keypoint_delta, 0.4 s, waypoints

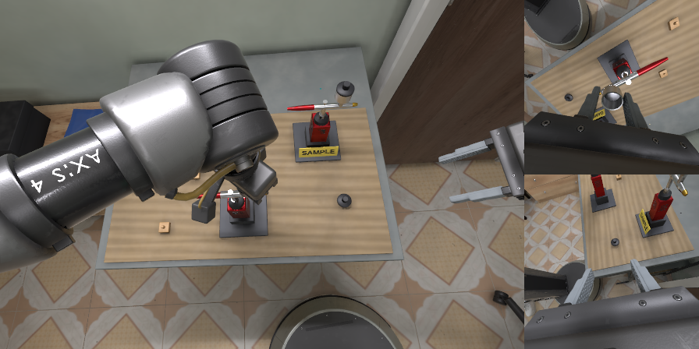R 310 489 168, -67 74 -2, -2 0 100, 66. L -63 468 154, -1 100 0, -76 -1 65, 41. Camera 683, -7 93 35, 100 8 0

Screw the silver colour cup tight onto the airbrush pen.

R500500500 L500500500530501474469500526
